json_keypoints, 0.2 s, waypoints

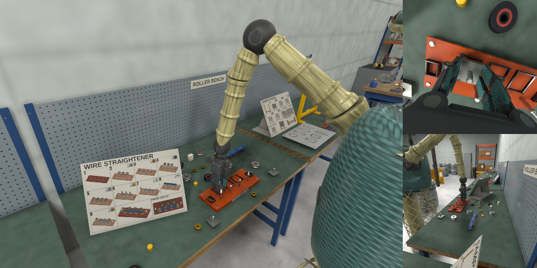R 605 -221 58, 0 0 -100, -35 -94 0, 43. Base. Camera 290 603 808, 41 -79 -46, -88 -47 2
{"arm": {"points": [605.6, -220.4, 177.9, 616.5, -191.0, 57.9, 594.4, -250.4, 58.0]}, "base": [0.0, 0.0, 0.000]}

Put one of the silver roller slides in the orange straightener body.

{"arm": {"points": [606.9, -217.7, 166.7, 616.4, -192.4, 46.6, 597.5, -243.6, 46.7]}}
